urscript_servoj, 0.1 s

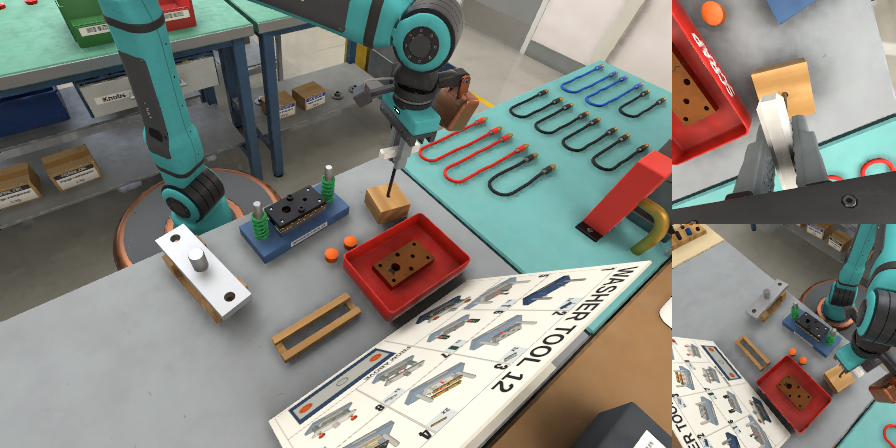R joints -35 -3 99 0 84 -45, 526 327 144, 0 0 -100, -99 17 0, 15. Camera 892 -63 575, -51 37 -77, 52 85 6
servoj([-0.6141, -0.0484, 1.7312, -0.0043, 1.4584, -0.7901])
rq_move(220)

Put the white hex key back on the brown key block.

servoj([-0.6146, -0.0476, 1.7347, -0.0041, 1.4540, -0.7897])
rq_move(255)
